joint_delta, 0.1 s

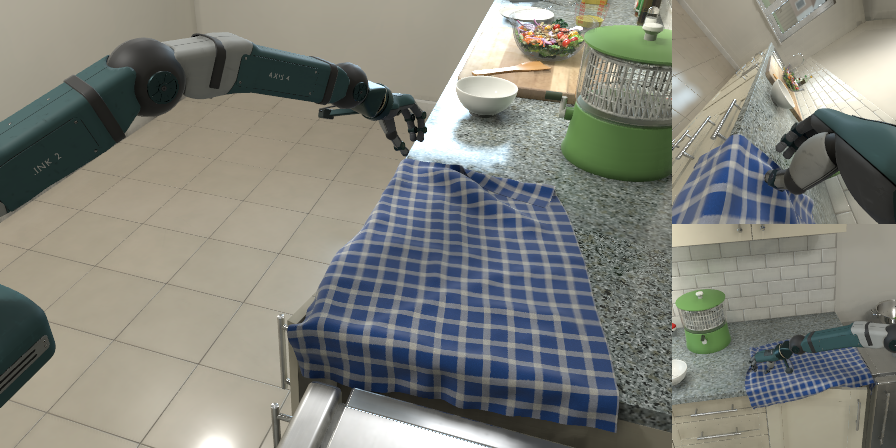R joints 30 61 50 12 -18, 785 -413 990, 21 -34 -92, 92 -24 30, 29, tips 15 25 124, 21 69 125, 4 69 125. Torso joints 631. Camera -310 -640 1523, 79 27 -55, 33 -94 1

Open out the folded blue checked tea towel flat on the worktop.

R518447558556555500t500500500i500500500m500501500
